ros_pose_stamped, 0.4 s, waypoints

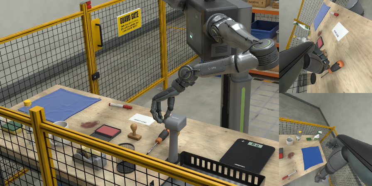R 684 119 634, 0 0 -100, 100 0 0, 114, tips 18 -13 147, 25 124 148, 5 125 149, -15 125 145, -33 123 122. L 460 551 91, 18 33 -93, -81 58 6, 0, tips 18 -48 148, 25 -64 150, 5 -63 149, -15 -63 145, -33 -66 130. Camera 804 2144 985, -14 -90 -42, -98 18 -6
right_pose: {position: {x: 0.6840, y: 0.1191, z: 0.6339}, orientation: {x: -0.707, y: -0.707, z: 0.002, w: 0.000}}
right_gripper: {position: 0.1142}
right_thumb: {thumb_x: 0.0178, thumb_y: -0.0126, thumb_z: 0.1470}
right_index: {index_x: 0.0251, index_y: 0.1241, index_z: 0.1484}
right_middle: {middle_x: 0.0047, middle_y: 0.1246, middle_z: 0.1491}
right_ring: {ring_x: -0.0149, ring_y: 0.1251, ring_z: 0.1447}
right_little: {little_x: -0.0334, little_y: 0.1229, little_z: 0.1224}
left_pose: {position: {x: 0.4604, y: 0.5513, z: 0.0908}, orientation: {x: -0.442, y: 0.876, z: 0.112, w: 0.157}}
left_gripper: {position: 0.0000}
left_thumb: {thumb_x: 0.0183, thumb_y: -0.0482, thumb_z: 0.1483}
left_index: {index_x: 0.0250, index_y: -0.0644, index_z: 0.1496}
left_middle: {middle_x: 0.0051, middle_y: -0.0628, middle_z: 0.1488}
left_ring: {ring_x: -0.0147, ring_y: -0.0633, ring_z: 0.1448}
left_little: {little_x: -0.0328, little_y: -0.0656, little_z: 0.1300}

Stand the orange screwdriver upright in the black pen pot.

right_pose: {position: {x: 0.6839, y: 0.1190, z: 0.6339}, orientation: {x: -0.707, y: -0.707, z: 0.001, w: 0.000}}
left_pose: {position: {x: 0.4582, y: 0.5532, z: 0.0804}, orientation: {x: -0.430, y: 0.890, z: 0.076, w: 0.135}}
left_gripper: {position: 0.0293}
left_thumb: {thumb_x: 0.0183, thumb_y: -0.0303, thumb_z: 0.1479}
left_index: {index_x: 0.0250, index_y: -0.0809, index_z: 0.1491}
left_middle: {middle_x: 0.0051, middle_y: -0.0807, middle_z: 0.1489}
left_ring: {ring_x: -0.0147, ring_y: -0.0793, ring_z: 0.1444}
left_little: {little_x: -0.0338, little_y: -0.0829, little_z: 0.1300}
